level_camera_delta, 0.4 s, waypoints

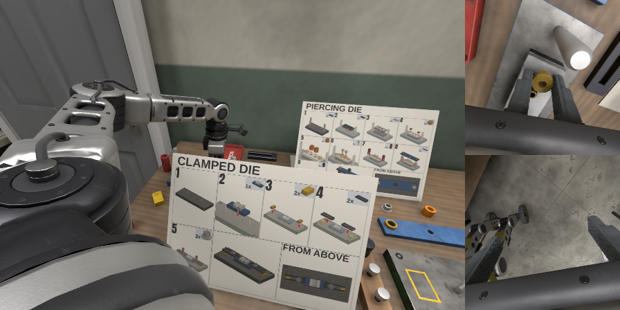R 494 155 -286, 0 100 0, 62 0 -79, 110. L -48 442 550, 0 100 0, -3 0 -100, 25. Base. Head 52 36. Camera 524, 0 58 81, 100 0 0

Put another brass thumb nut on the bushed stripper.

L500508501500501499475 B500500500 E495499
